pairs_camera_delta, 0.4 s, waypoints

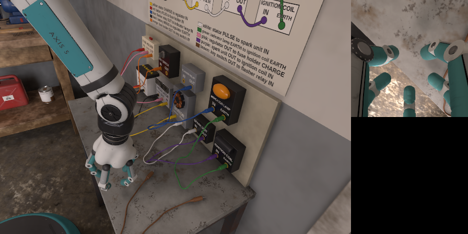R -171 157 609, -21 75 63, 39 66 -65, 55, tips 0 -36 147, 34 -11 147, 21 29 147, -21 28 147, -34 -11 147. Base. Camera 553, 5 -80 -59

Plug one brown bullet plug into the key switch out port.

position x=+44 y=+1 z=-15 rotation rx=-6.7 ry=+9.6 rz=-7.7 grip=-22 thumb thumb_x=+0 thumb_y=+9 thumb_z=+0 index index_x=-11 index_y=+3 index_z=+0 middle middle_x=-5 middle_y=-9 middle_z=+0 ring ring_x=+6 ring_y=-9 ring_z=+0 little little_x=+9 little_y=+3 little_z=+0 | base forward=+0 left=+0 turn_left=+0.0
